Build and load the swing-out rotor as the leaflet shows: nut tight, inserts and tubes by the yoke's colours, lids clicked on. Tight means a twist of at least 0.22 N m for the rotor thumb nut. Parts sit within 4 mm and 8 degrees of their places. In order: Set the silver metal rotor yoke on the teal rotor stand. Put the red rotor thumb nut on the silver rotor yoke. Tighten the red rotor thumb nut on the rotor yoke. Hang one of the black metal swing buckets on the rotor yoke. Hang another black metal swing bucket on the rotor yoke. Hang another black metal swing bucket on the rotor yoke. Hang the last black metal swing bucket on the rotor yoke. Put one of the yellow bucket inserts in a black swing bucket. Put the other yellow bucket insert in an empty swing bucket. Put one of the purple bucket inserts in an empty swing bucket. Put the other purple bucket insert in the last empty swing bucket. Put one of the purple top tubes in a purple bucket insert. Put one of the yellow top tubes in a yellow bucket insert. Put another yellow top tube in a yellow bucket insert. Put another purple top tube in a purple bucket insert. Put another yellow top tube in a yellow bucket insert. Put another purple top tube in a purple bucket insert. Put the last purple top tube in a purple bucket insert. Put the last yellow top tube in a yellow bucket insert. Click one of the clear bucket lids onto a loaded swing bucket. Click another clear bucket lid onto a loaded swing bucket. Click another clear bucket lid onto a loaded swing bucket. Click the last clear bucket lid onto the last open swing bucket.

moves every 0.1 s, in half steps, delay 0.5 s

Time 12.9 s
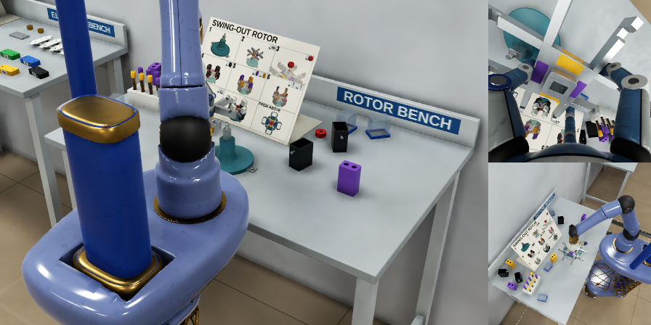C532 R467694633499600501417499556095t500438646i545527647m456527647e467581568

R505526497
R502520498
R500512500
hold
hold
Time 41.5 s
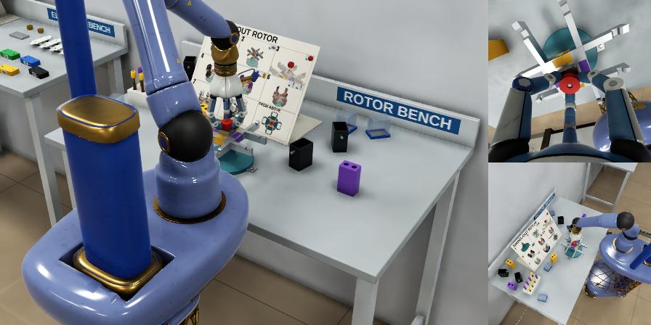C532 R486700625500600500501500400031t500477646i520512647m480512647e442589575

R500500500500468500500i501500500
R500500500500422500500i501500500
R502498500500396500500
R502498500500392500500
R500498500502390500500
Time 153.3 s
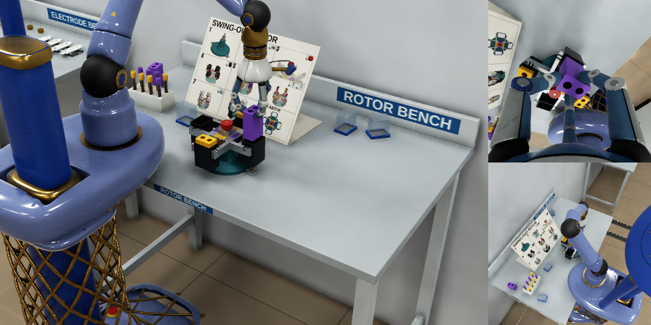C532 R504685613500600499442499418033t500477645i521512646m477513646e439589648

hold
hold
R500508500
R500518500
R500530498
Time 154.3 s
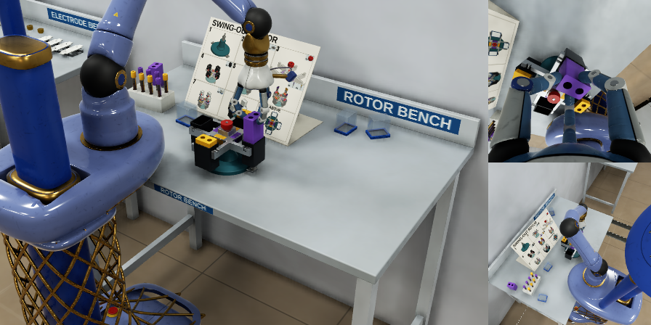C532 R504691613499600499443498418033t500478645i520513646m477513646e442591648

R500516498t500502500i496499499m504499499
R500510500t500499500i501500500m499500500
R500504500t500499500i501501500m499500500
Rt500498500i502501500m498501500
Rt500498499i502502500m498502500
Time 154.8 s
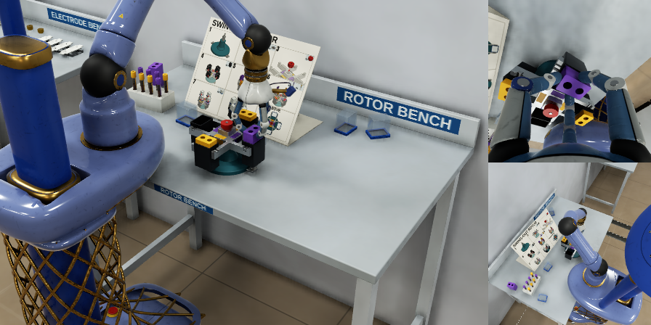C532 R504700613499600499443498418033t500478645i520513646m477513646e446594649

Rt500493500i506504501m494504501
Rt500492501i508505501m492505501
Rt500493501i506503500m495503500
Rt500496501m499501500
Ri501500500m501499500
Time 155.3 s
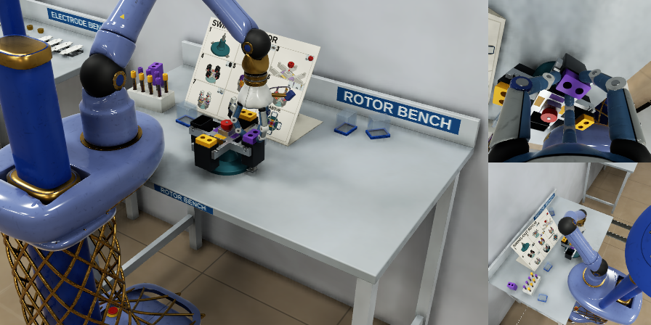C532 R504702612499600498444498417036t500475646i522513646m475514646e447595650

R500496500t500498500
R500484500t500499500
R497470507500496500500
R486456522500490500500
R474452541500482500500
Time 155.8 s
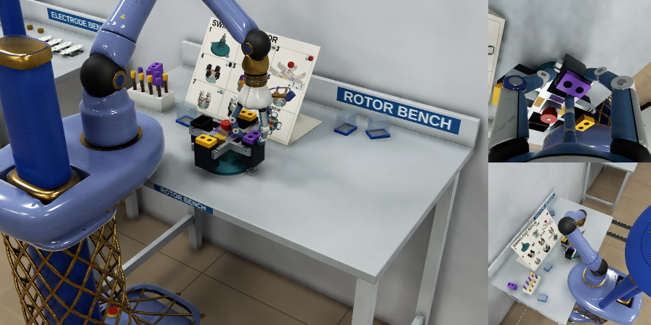C532 R504703613499600498443498418053t500467646i529517646m469518646e447595650

R459466565500470502500
R451486581500462502500
R448498588500458502500e432484507
R446502588500458502500
R446502588500460502500
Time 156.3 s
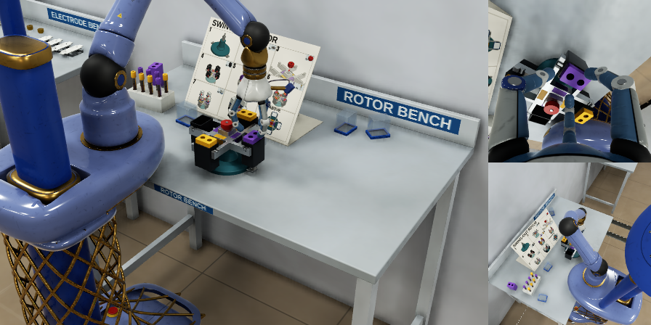C532 R503697615499600499446498416053t500465647i530517647m470517646e442591649

R446502588502460502500
R447502590502458502500
R446502588502458502500
R448502586502460502500
R448502586502460502500
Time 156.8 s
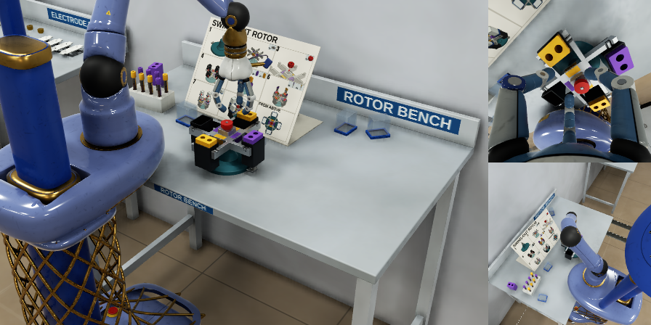C532 R490692636500600498479498402053t500465647i530517647m470517646e423585649

R446504588502458502500
R446504588502460500500
R446502588502460500500
R446502588500460502500
R446502588500458502500e478518521
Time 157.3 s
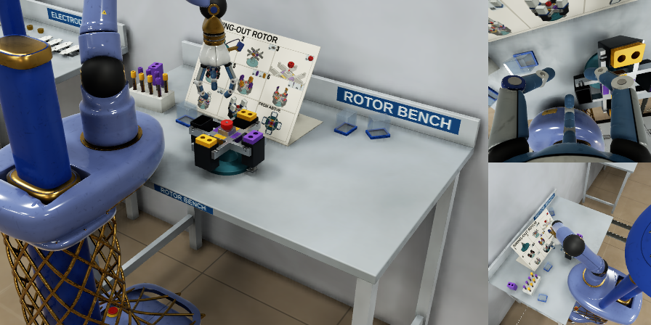C532 R474693663500600499522499402053t500465647i530517647m470517646e408583648

R448502588502458502500e478518521
R448502586502458502500
R446502588502458502500
R446502588502460502500
R448502588502460502500
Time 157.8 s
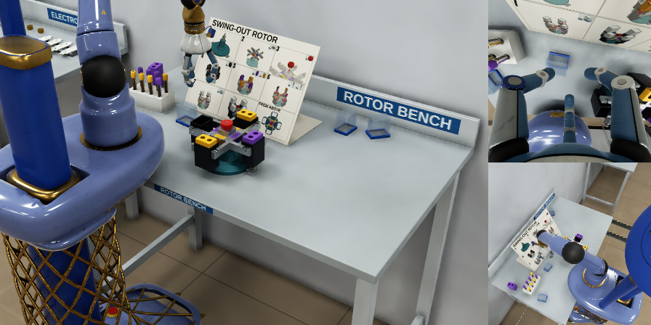C532 R461694685500600498554499416053t500465647i530517647m470517646e403586651

R448502586502460500500
R448502588502458500500
R448502588504460501500
R450502587502460502500
R451502585502460502500e497546540
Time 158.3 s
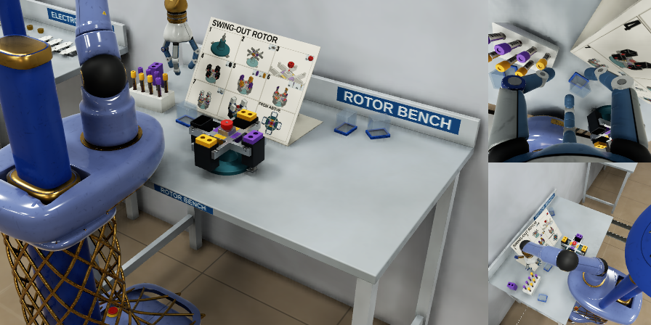C532 R444695711500600498585499447053t500465647i530517647m470517646e397593660

R453506580502462502500
R460512568502464502500
R473516551502470502500
R486518528504480499500
R496516511504488499500
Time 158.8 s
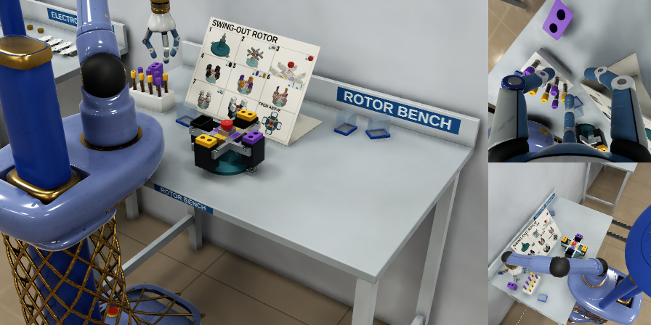C532 R431695733500600499598499480053t500465647i530517647m470517646e396602667

R500508502
R502502502
hold
R500500500500500500500
hold
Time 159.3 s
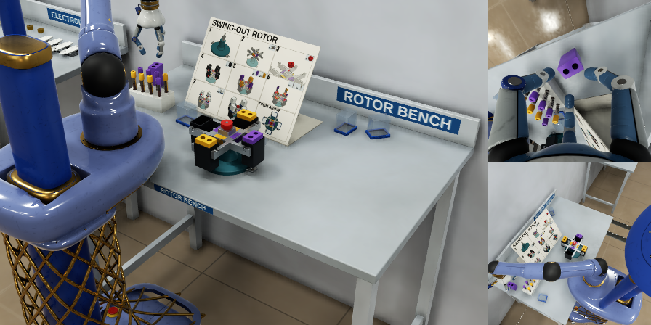C532 R421699749500600499600500510053t500465647i530517647m470517646e396613676

hold
R502508500
R502520502500498500500
R504534501
R504542501500498500500
R502540502
R500532500
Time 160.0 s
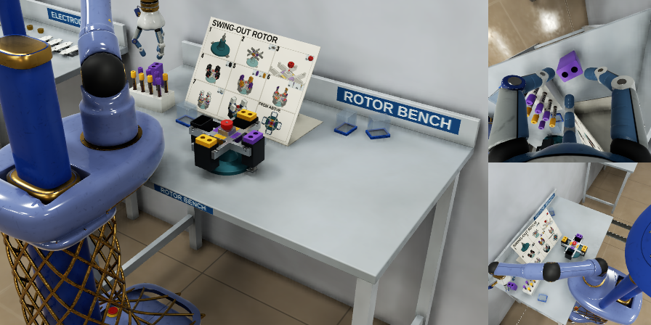C532 R421700750500600500599500512053t500465647i530517647m470517646e396613676

R500522500
R502514500
hold
hold
hold
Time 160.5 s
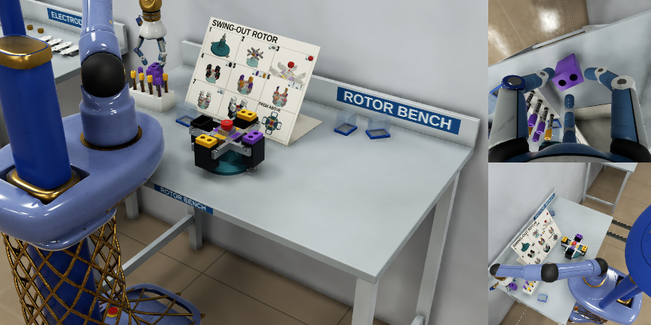C532 R422710750500600500599500514053t500465647i530517647m470517646e397618679

R500500500t500505500i496497500m504498500
hold
Rt500505500i496497500m504498500
Rt500505500i496498500m504498500
Rt500505500i496498500m504498500
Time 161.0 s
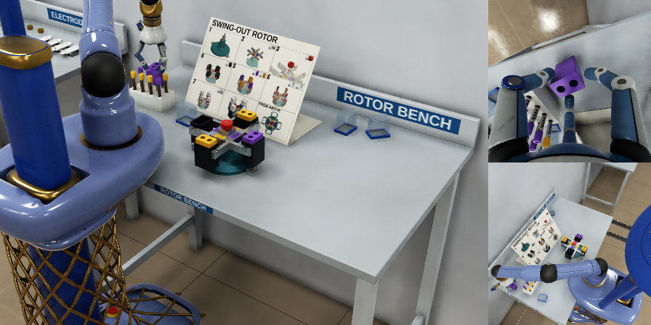C532 R422712750500600500599500514053t500465647i530517647m470517646e397619679

Rt500505500i496498500m504498500
Rt500501500i496497500m504498500
Rt500502499i497498499m503498499
Rt500507497i492495496m508495497
Rt500512496i487493494m512493495
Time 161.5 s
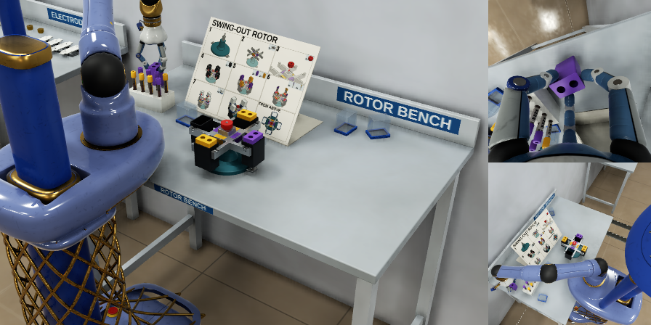C532 R422713750500600500599500514039t500473647i524514647m475514646e397619679

Rt500512496i487493494m513492494
hold
R500492500t500510496
R500478500
R500456498
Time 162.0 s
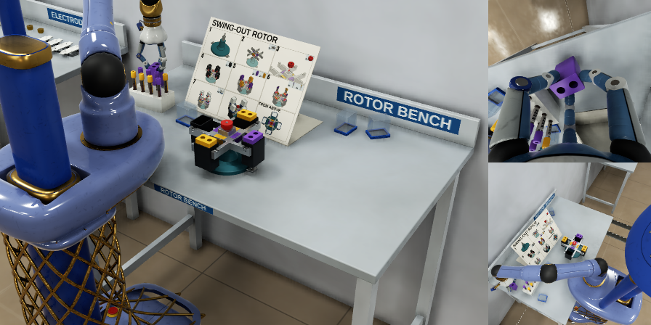C532 R422713750500600500599500514035t500475646i522512646m477513646e397619679

R501430496
R510412488
R521406473e503450469
R535418453e503444460
R547438436e508440455
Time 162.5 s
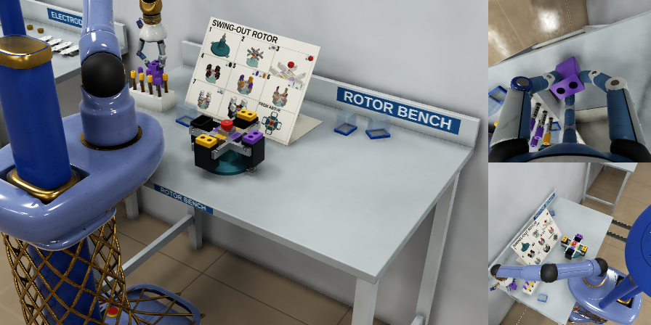C532 R422708750500600500599500514034t500476646i521513646m477513646e397616678

R557456426e514440452
R563472418e516446453
R567482413e518452453
R565488414
R565492414
